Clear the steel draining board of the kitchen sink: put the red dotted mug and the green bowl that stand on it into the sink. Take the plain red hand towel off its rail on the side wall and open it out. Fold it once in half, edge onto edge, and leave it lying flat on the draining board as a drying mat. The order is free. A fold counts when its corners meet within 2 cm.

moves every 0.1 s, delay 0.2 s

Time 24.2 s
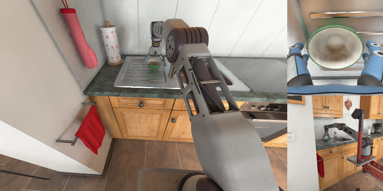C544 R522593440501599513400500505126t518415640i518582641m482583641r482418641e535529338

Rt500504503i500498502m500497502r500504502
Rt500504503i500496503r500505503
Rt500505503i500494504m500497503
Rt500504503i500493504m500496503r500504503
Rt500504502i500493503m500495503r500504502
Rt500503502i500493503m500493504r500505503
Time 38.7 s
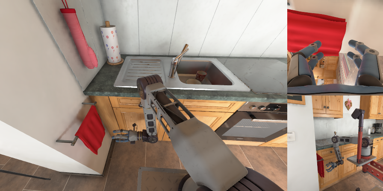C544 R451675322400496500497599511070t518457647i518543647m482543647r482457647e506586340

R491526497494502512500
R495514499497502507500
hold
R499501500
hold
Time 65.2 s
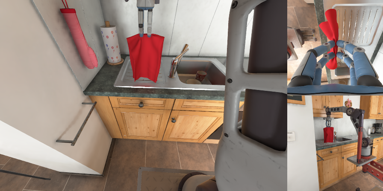C544 R503527378500600509505491599003t518493646i518512647m482511647r482492646e535477282

R498509450
R498517455
R498527464
R498533472
R499538481
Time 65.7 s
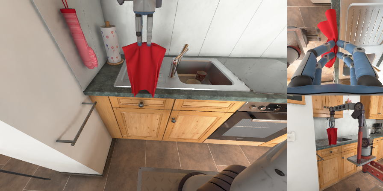C544 R502532353500600509505491599003t518493646i518512647m482511647r482492646e541471260

R500539487
R500539490
R500538491
R500531493
R500523495
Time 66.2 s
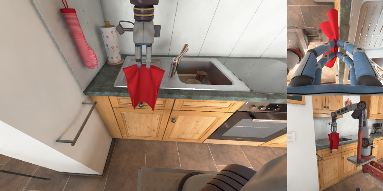C544 R501552344500600509505491599003t518493646i518512647m482511647r482492646e543470257

R500512497
hold
R500500500500500499500
hold
hold
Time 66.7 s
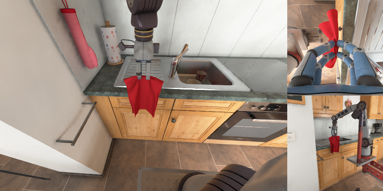C544 R501560342500600509505491599003t518493646i518512647m482511647r482492646e542470257

hold
hold
hold
hold
hold
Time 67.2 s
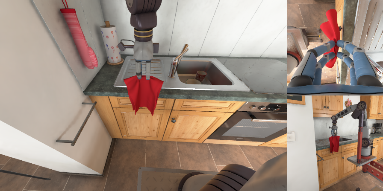C544 R501560342501600509505491599003t518493646i518512647m482511647r482492646e542470257

hold
hold
hold
hold
hold
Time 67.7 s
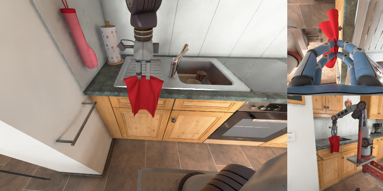C544 R501560342501600509505491599003t518493646i518512647m482511647r482492646e542470257

hold
hold
hold
hold
hold
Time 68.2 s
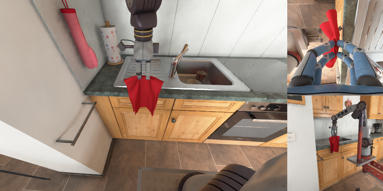C544 R501560342501600509505491599003t518493646i518512647m482511647r482492646e542470257

hold
hold
R501504511502500500500
R501508522503500500500
R501512531504500500500
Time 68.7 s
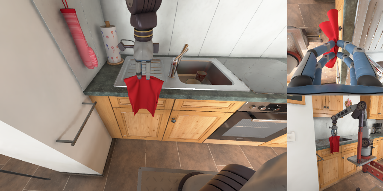C544 R501560343501600509505491599003t518493646i518512647m482511647r482492646e542470258

R501512533505500500500
R502512534506500500500
R502512534506500500500
R502513535506500500500
R502513535506500500500
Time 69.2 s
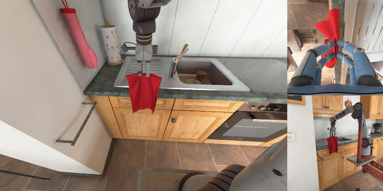C544 R502566359501599517505483598003t518493646i518512647m482511647r482492646e538473269

R501513536506500500500
R502513538505500500500
R502514540505500500500
R502514540505500500500
R502515541505500500500
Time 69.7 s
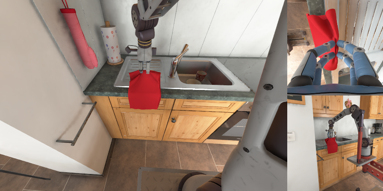C544 R503573378501597525505475597003t518493646i518512647m482511647r482493646e534478283

R502515542505500500500
R502515542504500499500
R502515542504500499500
R503514543504500500500
R503513542504500500500
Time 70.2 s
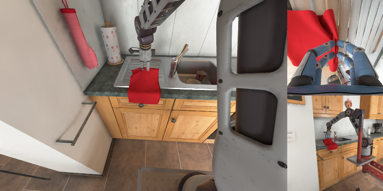C544 R504580400502595532505468594002t518494646i518512647m482511647r482493646e530487299

R502511542504500500500
R502510542504500500500
R502508541504500500500m500474486
R502508540
R502507540503499500500
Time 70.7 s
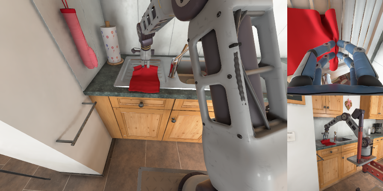C544 R505586422502593538505462592002t518494646i518512647m482511647r482493646e529499314

R502507541503500500500
R502506540503500500500
R502506540503500500500
R502506540503500500500
R501506539503500500500
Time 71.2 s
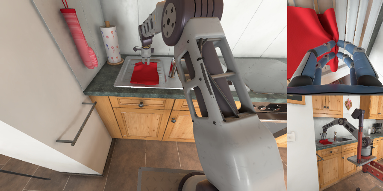C544 R506589443502591541505458591002t518494646i518512647m482511647r482493646e528516329

R502505532
R502503524502500500500
R501501513
R499501505
hold
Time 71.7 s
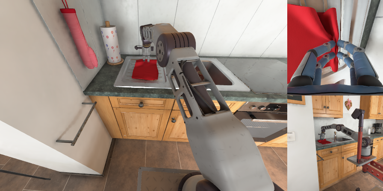C544 R507592459502590544505456589002t518494646i518512647m482511647r482493646e527536339

R499500500501499500500
hold
hold
hold
hold
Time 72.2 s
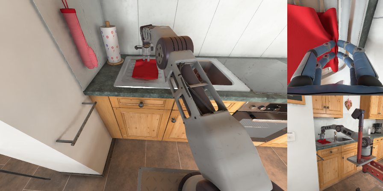C544 R507591459502589545504455589002t518494646i518512647m482511647r482493646e527535339

Rt500511494i500478489m500479489r500519490
Rt500490500i500500497m500501497r500496499
Rt500470502i500526500m500527500r500469502
Rt500465502i500536500m500536500r500460501
Rt500468500i500535500m500534500r500463500
Ri500519499m500519499r500480499
Rt500492499i500507499m500507499
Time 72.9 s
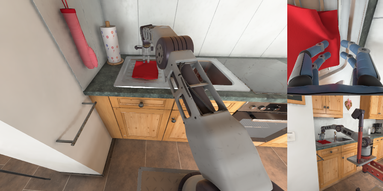C544 R507592459502589545504455589056t518464648i518536648m482537648r482464648e527535339

Rr500498500
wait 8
R499495497
R498485492500501500500
R495474486
R493469480
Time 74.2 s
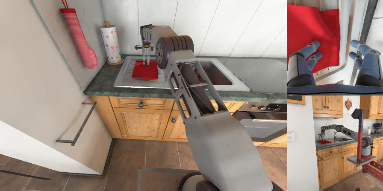C544 R506590459502589545504455589080t518452646i518548646m482548646r482452647e527532338

R492469473497500499500
R492472466494500500500
R491477460490500500500
R490479455488500501500
R490482453487500501500
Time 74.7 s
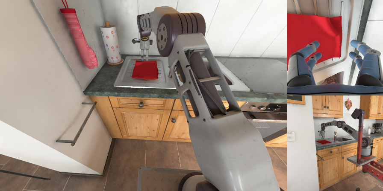C544 R503576445502591541505459591080t518452646i518548646m482548646r482452647e526515328

R490482452486500501500
R490483452485500500500
R489483452485500501500
R490483454486500501500
R491485457487500501500
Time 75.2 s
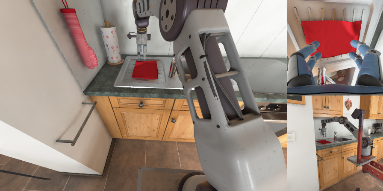C544 R498567420501598519505481598080t518452646i518548646m482548646r482452647e525503318

R493488464489500500500
R495491473492500500500
R497495484495500500500
R498497493
R499499499
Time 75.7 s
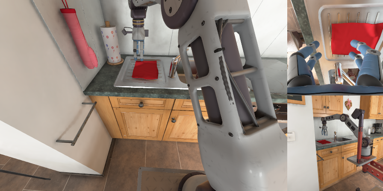C544 R494561401501600501505499600080t518452646i518548646m482548646r482452647e525498312

hold
hold
hold
hold
hold
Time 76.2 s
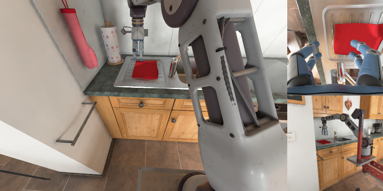C544 R494560400500600500505500600080t518452646i518548646m482548646r482452647e525498312

hold
hold
hold
hold
hold
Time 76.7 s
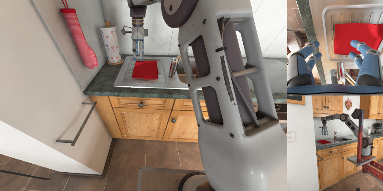C544 R494560400500600500505500600080t518452646i518548646m482548646r482452647e525498312

hold
hold
hold
hold
hold
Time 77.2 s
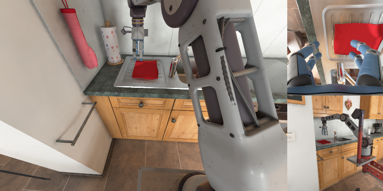C544 R494560400500600500505500600080t518452646i518548646m482548646r482452647e525498312

done
